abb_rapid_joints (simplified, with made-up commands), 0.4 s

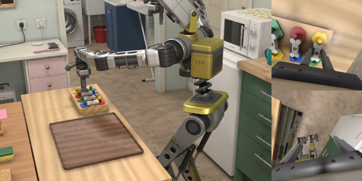R joints 126 57 -90 100 116 -115 49, 378 -278 346, 0 0 -100, 0 -100 0, 110. L joints 82 23 -84 55 -98 87 83, 584 192 56, 0 0 -100, 79 -61 0, 31. Torso joints 367. Base. Camera -745 1698 800, 51 -78 -36, -84 -54 -3
T_ROB_R: MoveAbsJ [125.7,56.8,-90.1,100.0,116.1,-115.1,49.1], v10, fine, tool0;
T_ROB_R: g_MoveTo 110.0;
T_ROB_L: MoveAbsJ [81.6,23.5,-84.5,54.8,-97.7,87.4,83.5], v10, fine, tool0;
T_ROB_L: g_MoveTo 31.3;
Set_torso [366.8];
Set_base [0.0,0.0,0.0];

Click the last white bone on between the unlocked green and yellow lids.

T_ROB_R: MoveAbsJ [125.7,56.8,-90.1,100.1,116.1,-115.0,49.1], v10, fine, tool0;
T_ROB_L: MoveAbsJ [85.1,26.5,-83.3,61.0,-96.2,91.9,86.6], v150, fine, tool0;
